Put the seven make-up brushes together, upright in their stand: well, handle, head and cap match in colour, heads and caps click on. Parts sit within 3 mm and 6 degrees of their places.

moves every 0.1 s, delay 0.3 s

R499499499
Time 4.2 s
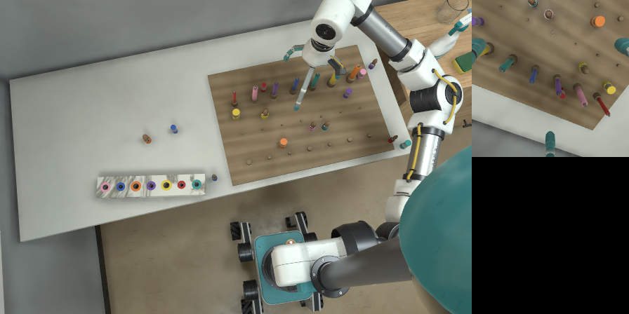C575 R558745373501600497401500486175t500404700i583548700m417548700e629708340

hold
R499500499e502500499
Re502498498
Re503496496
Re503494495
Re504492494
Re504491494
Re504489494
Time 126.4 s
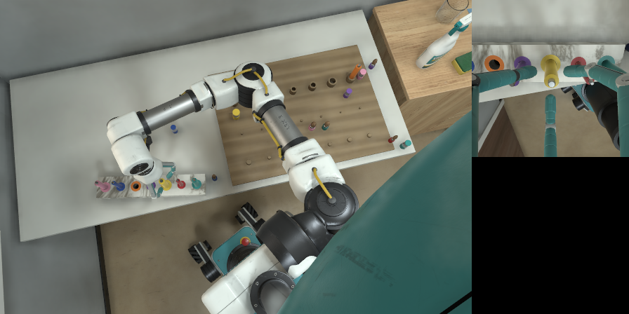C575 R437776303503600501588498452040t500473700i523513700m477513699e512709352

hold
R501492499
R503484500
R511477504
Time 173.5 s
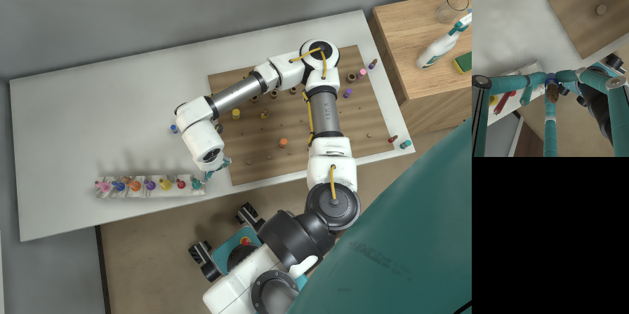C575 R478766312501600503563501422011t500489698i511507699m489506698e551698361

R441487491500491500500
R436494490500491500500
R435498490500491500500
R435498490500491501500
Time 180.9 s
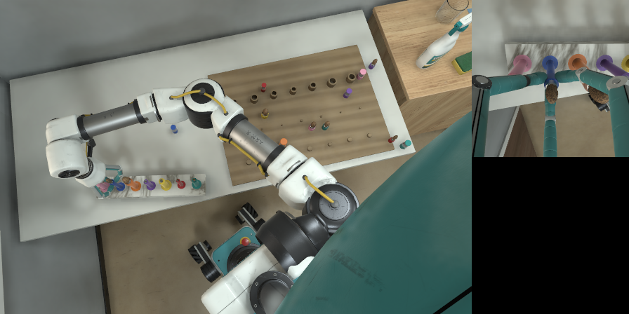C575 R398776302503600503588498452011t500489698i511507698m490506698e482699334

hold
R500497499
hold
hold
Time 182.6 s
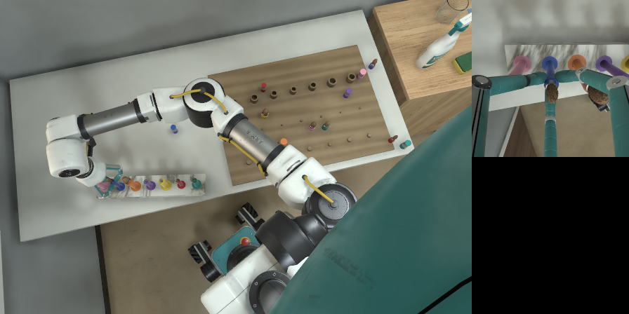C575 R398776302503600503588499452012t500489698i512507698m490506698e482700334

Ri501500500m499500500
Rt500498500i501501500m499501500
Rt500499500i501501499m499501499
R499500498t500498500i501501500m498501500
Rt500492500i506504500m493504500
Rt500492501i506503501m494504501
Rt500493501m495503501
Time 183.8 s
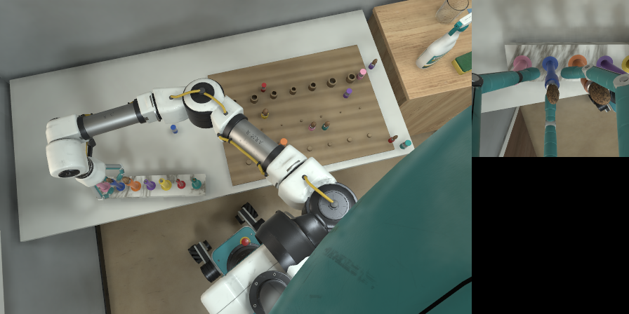C575 R398776302503600503588499452032t500477699i520511699m481511699e482700334

R500487498
R499484499
R500482499
R500481499
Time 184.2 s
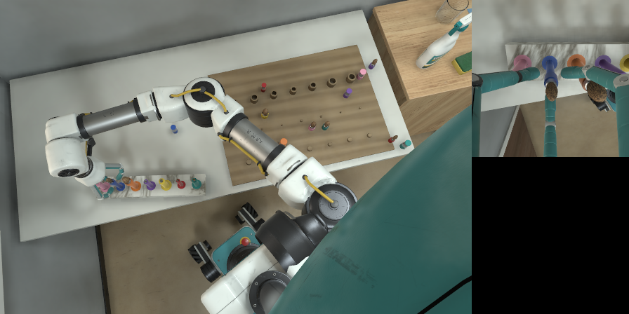C575 R398774302503600503588499452033t500477699i520511699m480511699e482698334

R500480498
R500480498
R500480498
R500480498
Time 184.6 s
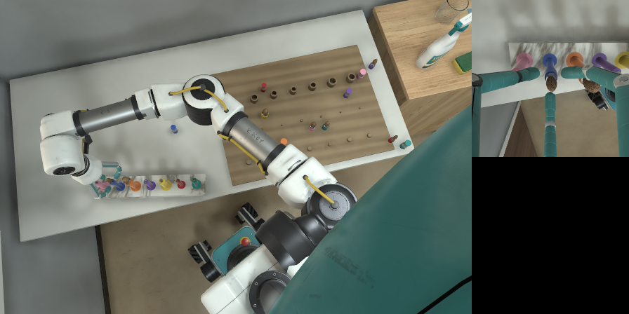C575 R398768302503600503588499452033t500477699i520511699m480511699e482695334

R499483499
hold
hold
hold
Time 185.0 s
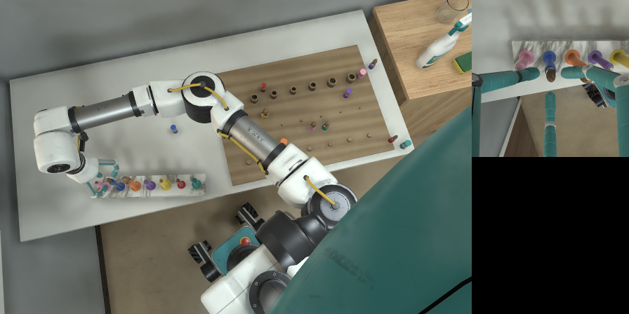C575 R398761302503600503588499452033t500477699i520511699m480511699e482691334

hold
R502493501
R506487504
R514484511
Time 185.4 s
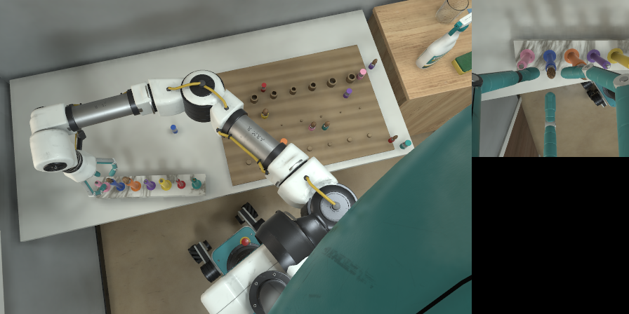C575 R398760302503600503588499452033t500477699i520511699m480511699e482691334

R523486519
R533491530
R541496538t500497500i503502500m497502500
R545500544t500494500i505503500m495503500
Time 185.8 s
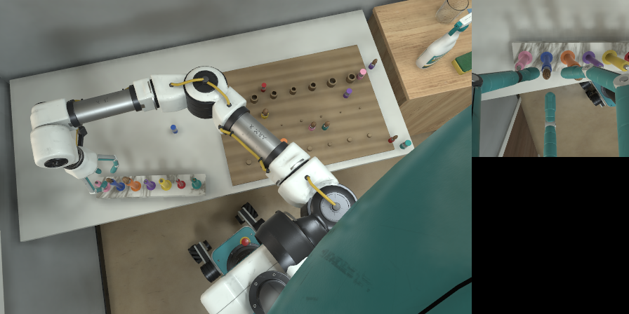C575 R402756306503600503588499452033t500477699i520511699m480511699e486689338

R547502546
R549502544
R551502541500500500500
R553501537
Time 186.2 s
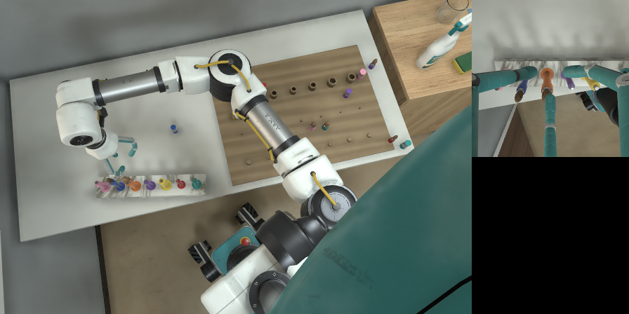C575 R417755320503600503588499452043t500472699i524514699m476514699e502689349

R556500534
R558500531
R559500528
R559499526
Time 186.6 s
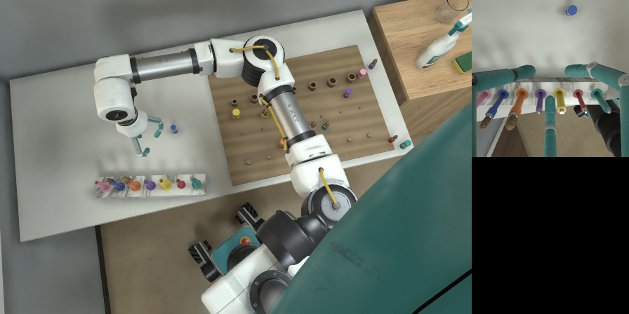C575 R435756333502600503588500452045t500471699i525514699m475514699e522691358

R559499524
R560498524499500500500
R562498525
R563499525
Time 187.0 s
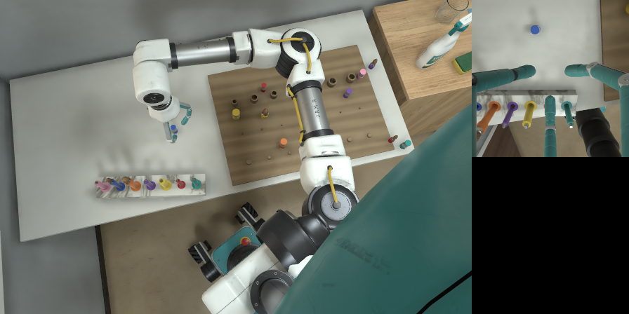C575 R456756343502600503588500452045t500471699i525514699m475514699e544691362

R563499524
R562500523e568496487
R561499522
R560499522
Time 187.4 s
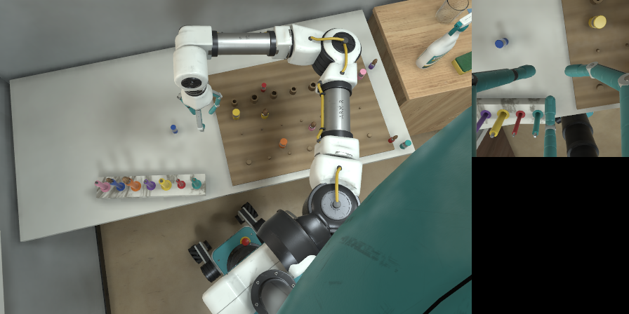C575 R478756351501600502588500452045t500471699i525514699m475514699e568692360

R560499522500500500500
R559500522
R559502522
R556512521
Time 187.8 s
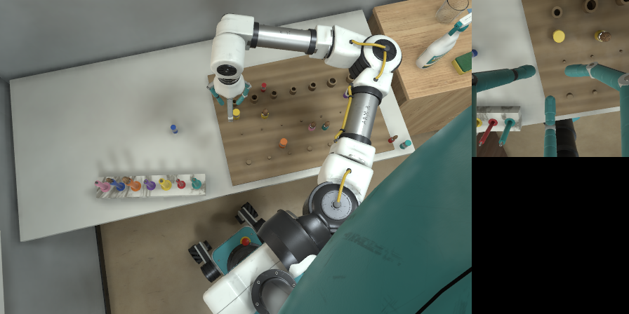C575 R499756359501600502588500452045t500471699i525514699m475514699e590690353

R551524519e545497470
R537540513500500500500
R523550506
R509553501
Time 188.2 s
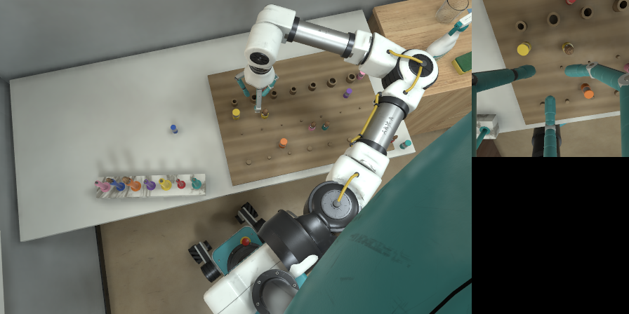C575 R518760366501600502588500452045t500471699i525514699m475514699e607690343

R502549499501500500500
R500538498
R500528498
R500515499
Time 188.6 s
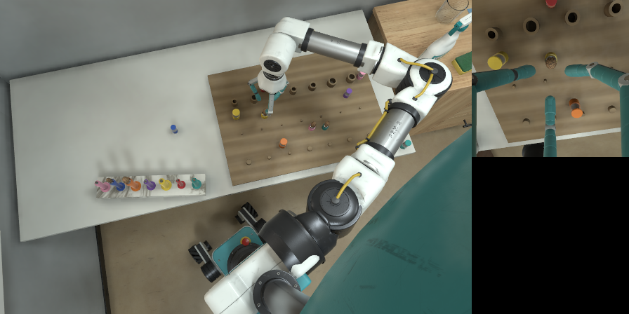C575 R524778368501600502588500452045t500471699i525514699m475514699e611691340

hold
R499501499
R499499498
hold
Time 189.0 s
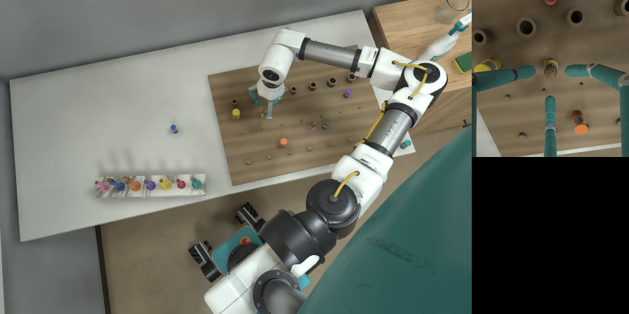C575 R524785368501600502588500452045t500471699i525514699m475514699e610693340

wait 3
R499498499
hold
hold
R500501499
R500504500
R501508500
R501511499
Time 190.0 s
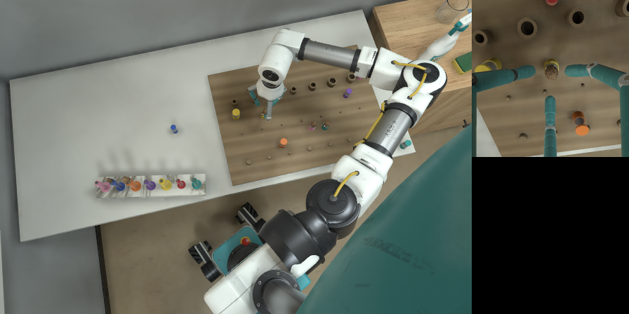C575 R524785368501600502588501452045t500471699i525514699m475514699e610693340

R501514499
R501515499
R501514499
R501513499
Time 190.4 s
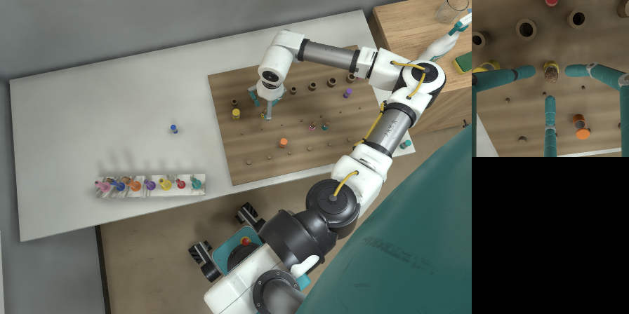C575 R524788368501600502588501452045t500471699i525514699m475514699e610694341

R500513499
R500513498
R500513498
R500513498
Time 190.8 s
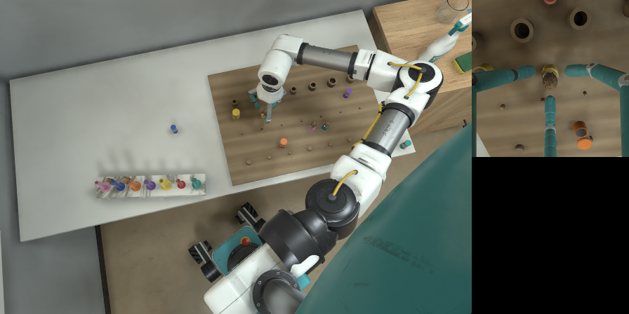C575 R525794368501600502588501452045t500471699i525514699m475514699e609695341

R500511499
R499509499
hold
hold
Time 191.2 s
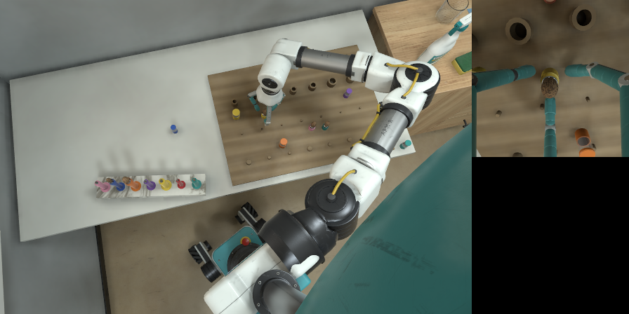C575 R525799368501600502588501452045t500471699i525514699m475514699e608697341

R500499499
hold
hold
hold
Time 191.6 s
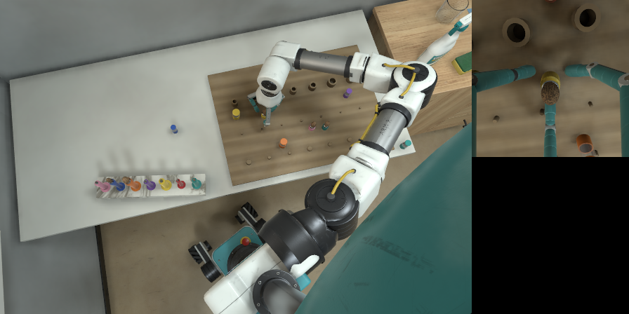C575 R525801368501600502588501452045t500471699i525514699m475514699e608697342

R500499497
R500499496
hold
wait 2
Rt500505500i496498500m505498500
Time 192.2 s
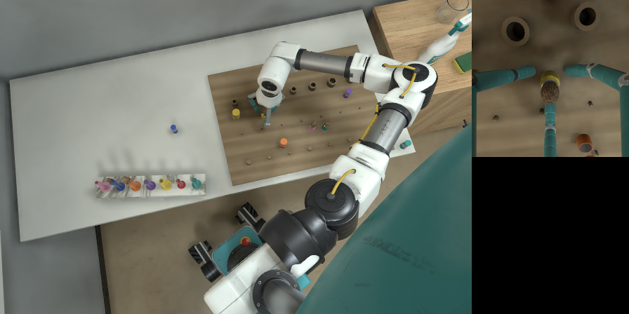C575 R525801368500600502588501452045t500471699i525514699m475514699e608697342

Rt500511500i491495500m509495500
Rt500512500i490494500m510494500
Rt500504499i495497499m505497499
Rt500514495i481489493m519489493
Rt500505499i494497498m506496498
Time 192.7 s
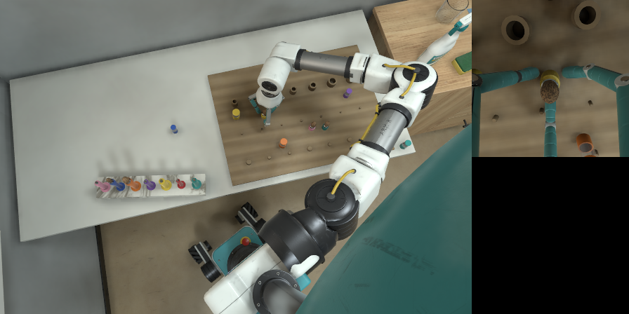C575 R525801368501600502588501452026t500481699i517510699m483510699e608697342

Rt500516495i481490493m519489493
Rt500527490i468482484m533481484
Rt500530487i463478480m538478480
Rt500526489i466480483m535479482
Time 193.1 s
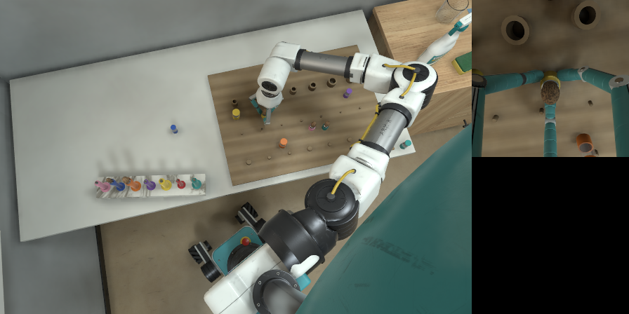C575 R525801368501600502588501452020t500484699i514508698m486508699e608697342

Rt500524491i468482485m532480484
Rt500522492i469483486m531480485
Ri469483485m531481485
Ri470483486
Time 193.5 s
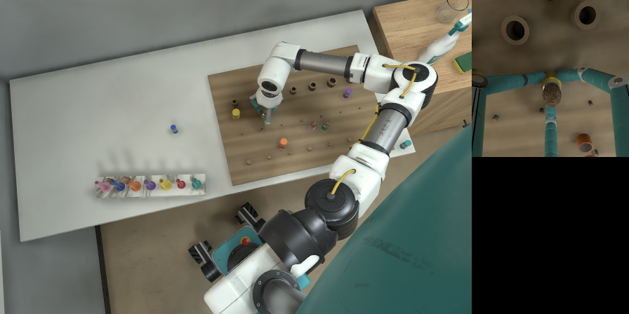C575 R525801368501600502588501452018t500486697i513508698m486509698e608697342

R499498498t500521492m530482485
R499496498i471484486
R499493499m530482486
R500489499m532481485
R500486499
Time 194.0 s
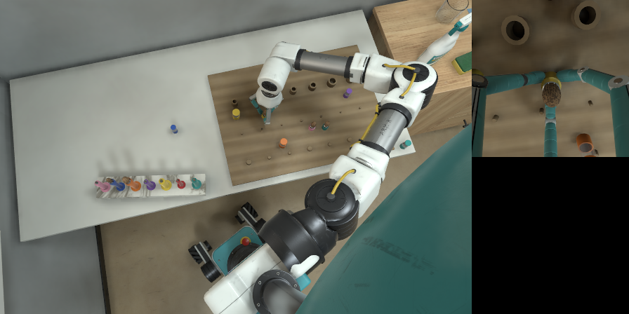C575 R525801368501600502588501452018t500486697i513508698m486509698e608697342

R500482499
R500476499
R499467500
R492461496
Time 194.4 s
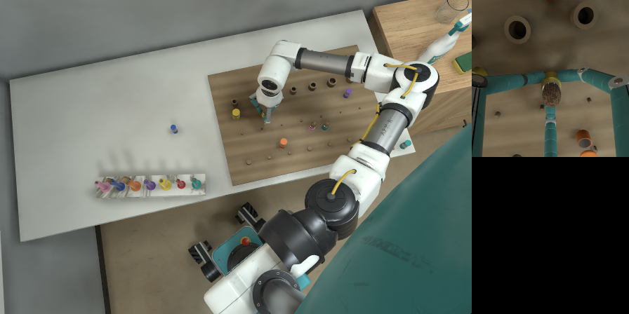C575 R525797368500600502588501452018t500486697i513508698m486509698e609696341

R481457489e494491506
R468460480
R458467474
R451475471i470484486m531482485
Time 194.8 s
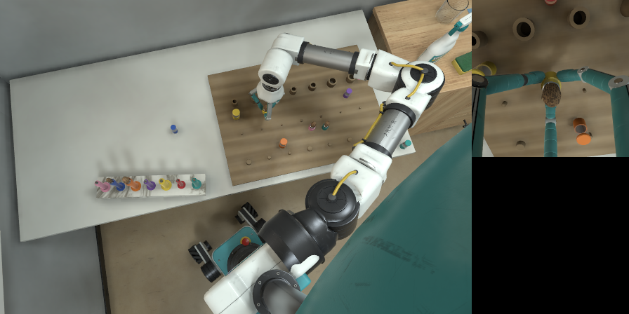C575 R523787368500600503588501452018t500486697i513508698m486509698e609694341

R447480470
R445482470
R445483470
R446483470
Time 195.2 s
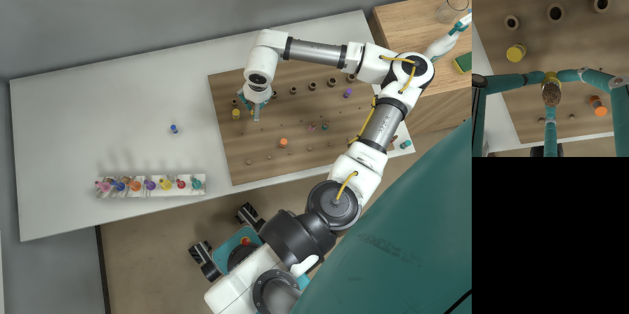C575 R509776360500600503588501452018t500486697i513508698m486509698e598694349

R446483470
R446482470
R447482469
R448482469t500520493i469485486
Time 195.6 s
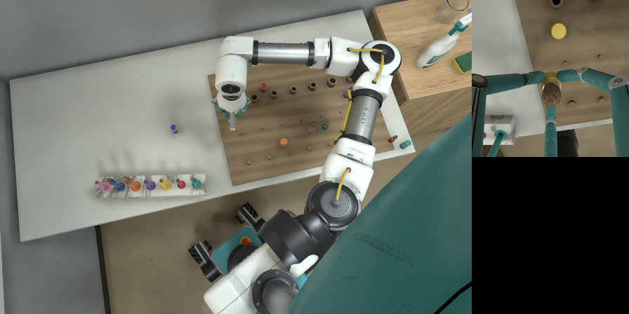C575 R490771351501600502588501452018t500486697i513508698m486509698e579695357

R448482469
R448482469
R447482468e442493499
R449483467
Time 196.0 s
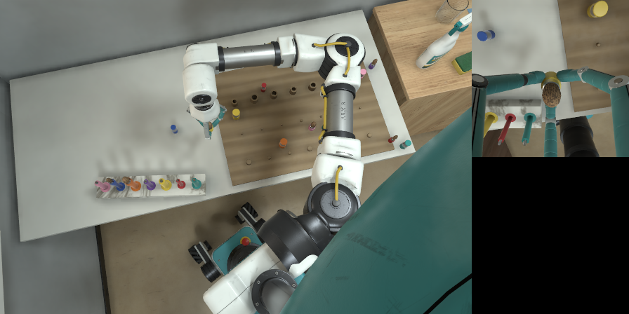C575 R472765341501600502588500452018t500486697i513508698m486509698e558695362

R450484464i470485486m531483485
R454486459
R459487453
R469491447
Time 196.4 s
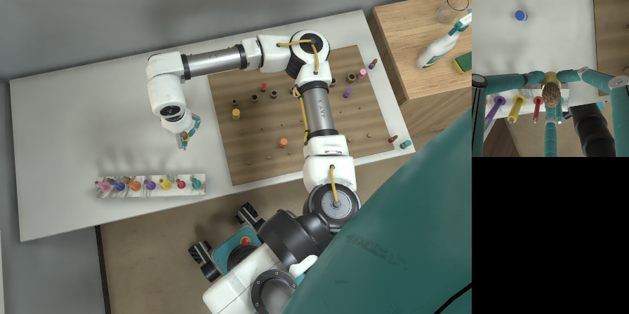C575 R454759331501600502588500452018t500486697i513508698m486509698e536692361

R479497442500500501500
R488507448
R494519462
R498526479
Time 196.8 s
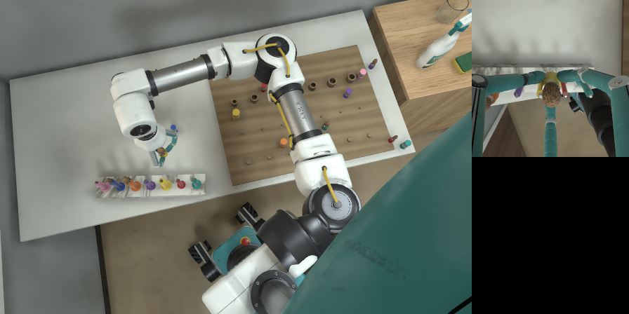C575 R440756316501600502588500452018t500486697i513508698m486509698e518691357

R501527490
R501520496
hold
hold
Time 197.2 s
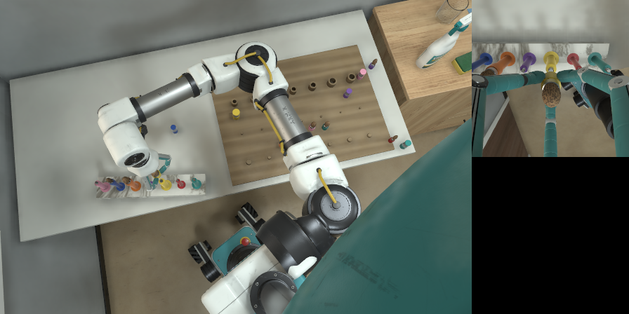C575 R437762304500600502588501452018t500486697i513508698m486509698e512696354

hold
hold
Rt499519494i470486487
hold
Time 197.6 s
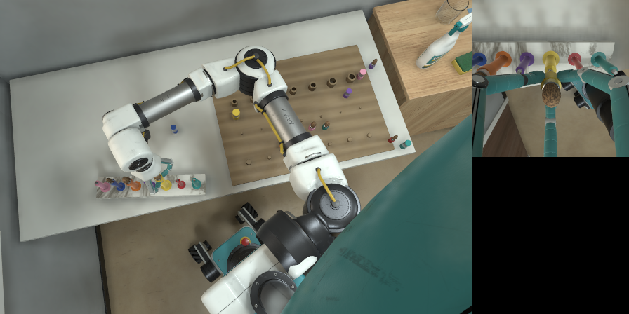C575 R437766303500600502588501452018t500486697i513508698m486509698e513697354

R500501499499500499500
R499502499498500498500i471487487m531484485
R498505499497500497500t499518494i472487488m530485486
R498507499t499517494i473488488
R499508498498500498500i473488489m529485487
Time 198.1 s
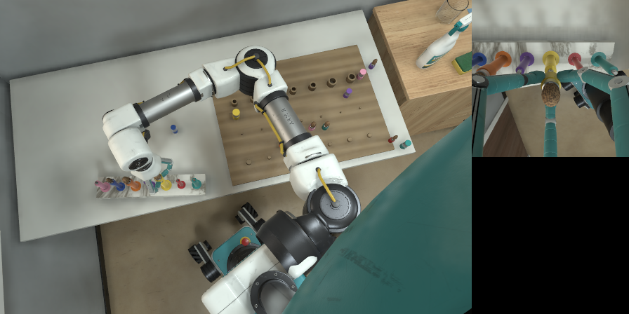C575 R437766303501600501588500452018t500486698i513509698m486509698e513698354

R500508498t499516494i474488489m528486487
R500508498
R500508499
R500507499
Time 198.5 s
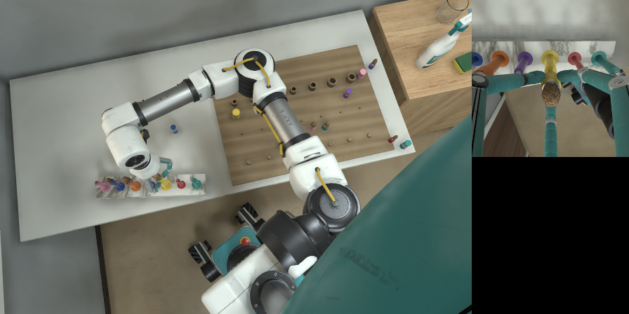C575 R437769303503600498588496452018t500486698i513509698m486509698e512700354

R500505499t499517495i472488488m529485487
hold
R500501499
Rt499516494i473488489m528485487
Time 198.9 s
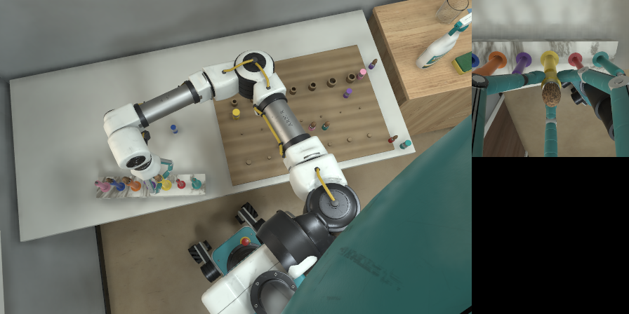C575 R437772303504600498588496452018t500486698i513509698m486509698e512701353

Rt499515495i475489490m527486488
Rt499513496i477490491m525487489
Rt499513496
Rt499512496i478491491m524488490
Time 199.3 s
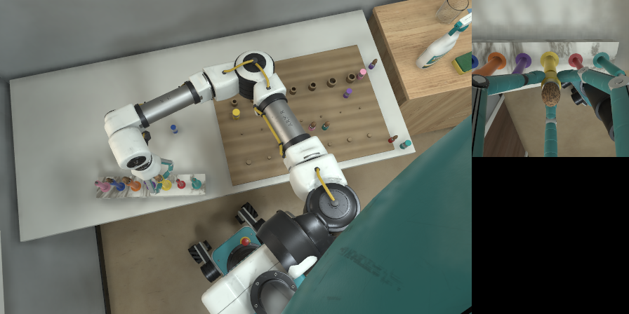C575 R437772303504600498588496452018t500486698i513509698m486509699e513702353

Rt499512496i478491492
Rt499512496i479491492m523489490
hold
hold
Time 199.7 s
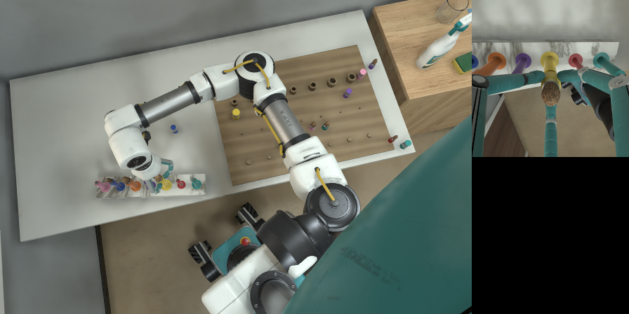C575 R437772303504600498588496452018t500486698i513509698m486509699e513702353

R500500499t499511497
Rt499511497
R499501498t499511497
R499501498t499511496i480492492m522489491
R499502498
